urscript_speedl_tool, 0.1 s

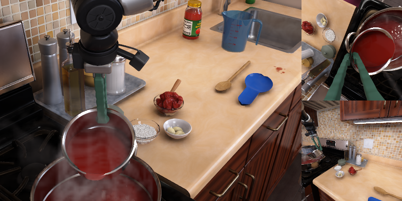R -76 439 653, 0 96 27, 1 27 -96, 4. Camera 1559, 3 53 85, 100 -5 0

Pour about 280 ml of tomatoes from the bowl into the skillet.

speedl(in_tool([0.000, 0.000, 0.000, 0.00, 0.00, 0.00]), a=5)
rq_move(255)
